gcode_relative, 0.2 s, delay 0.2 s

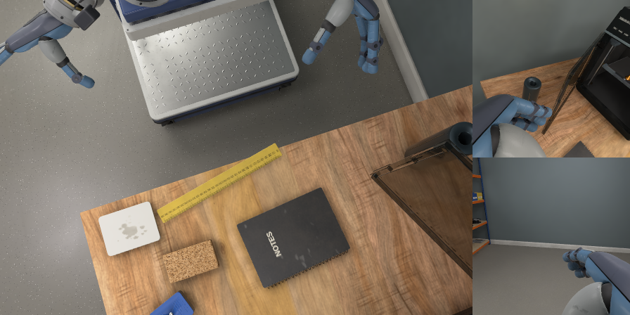R 505 -336 365, 69 -29 -66, -29 -95 12, 81, tips 12 -31 90, 18 110 91, 3 110 92, -11 108 90. L 618 79 414, 73 -43 -53, -27 -89 35, 81, tips 13 10 103, 18 -89 104, 3 -89 105, -11 -90 102. Camera 787 -130 953, -16 6 -99, 32 95 0

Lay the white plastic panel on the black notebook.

T1 G91 G1 X16.4 Y-4.8 Z-2.4 A-4.1 B0.5 C3.9 S80.6
T1 M100 (thumb) 0.1 10.0 9.0
T1 M100 (index) 0.0 -4.2 3.6
T1 M100 (middle) 0.0 -4.2 2.6
T1 M100 (ring) 0.0 -5.8 3.9
T2 G91 G1 X-0.4 Y17.6 Z0.4
